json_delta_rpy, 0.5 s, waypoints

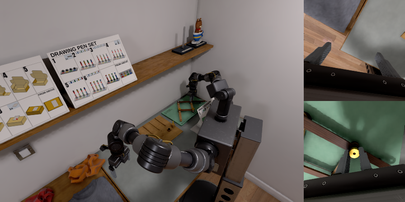R 421 -695 69, 0 0 -100, -28 -96 0, 22. L 447 448 360, 0 0 -100, 0 -100 0, 110. Base. Camera 7 826 1201, 42 -69 -59, -87 -49 -4

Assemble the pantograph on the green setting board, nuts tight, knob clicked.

{"right": {"position": {"x": -0.1, "y": 0.1, "z": -2.8}, "rotation": {"roll": 0.0, "pitch": 0.0, "yaw": -1.7}, "grip": 0.00}, "left": {"position": {"x": 0.1, "y": 0.2, "z": -0.1}, "rotation": {"roll": 0.0, "pitch": -0.1, "yaw": 0.0}}, "base": {"forward": -0.1, "left": 0.0, "turn_left": 0.0}}
